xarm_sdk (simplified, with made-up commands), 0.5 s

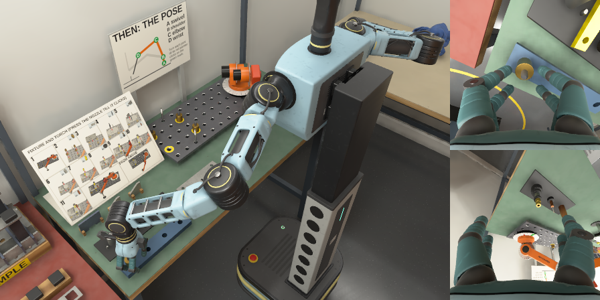R 250 -418 1042, 41 29 -87, -58 81 0, 112, tips 19 -66 131, 19 66 131, -19 66 131, -19 -66 131. L 178 681 909, 0 0 -100, 51 -86 0, 39, tips 19 27 131, 19 -28 131, -19 -27 131, -19 27 131. Base. Camera -443 941 1987, 48 -52 -70, -74 -68 -1
right.set_servo_cartesian([250.4, -417.5, 1041.7, -179.8, 29.9, -144.2])
right.set_gripper_position(850)
right.move_thumb(18.6, -65.9, 131.1)
right.move_index(18.6, 65.8, 131.2)
right.move_middle(-18.6, 65.7, 131.2)
right.move_ring(-18.6, -65.8, 131.2)
left.set_servo_cartesian([178.3, 681.0, 909.3, -179.9, 0.1, 30.4])
left.set_gripper_position(296)
left.move_thumb(18.6, 27.2, 131.1)
left.move_index(18.6, -27.9, 130.7)
left.move_middle(-18.6, -27.2, 131.3)
left.move_ring(-18.6, 27.4, 130.9)
base.move(0.0, 0.0, 0.0)

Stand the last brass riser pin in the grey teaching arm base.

right.set_servo_cartesian([250.0, -417.5, 1041.9, -179.9, 30.0, -144.3])
right.move_thumb(18.6, -65.8, 131.2)
right.move_index(18.6, 65.7, 131.2)
right.move_ring(-18.6, -65.7, 131.2)
left.set_servo_cartesian([178.5, 680.8, 906.3, -179.9, -0.1, 30.9])
left.set_gripper_position(140)
left.move_thumb(18.6, 15.2, 131.1)
left.move_index(18.6, -16.9, 130.7)
left.move_middle(-18.6, -15.2, 131.3)
left.move_ring(-18.6, 16.4, 130.9)
base.move(0.0, -0.1, 0.0)
